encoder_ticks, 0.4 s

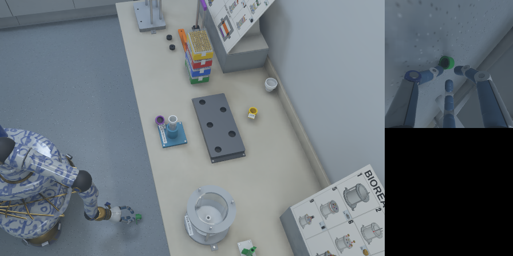R joints 10 107 -8 79 -27 -56 6, 542 -51 61, 71 20 -67, 65 17 74, 26, tips 0 -21 147, 18 10 147, -18 11 147. Torso joints 124. Base. Camera 800 -630 2013, 2 52 -85, 100 6 6
2158,3260,1958,2951,1745,1408,2115,26,0,-21,147,18,10,147,-18,11,147,124,0,0,2048

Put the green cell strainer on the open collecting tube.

2156,3264,1962,2944,1754,1410,2112,26,0,-20,147,18,10,147,-18,11,147,124,0,0,2048
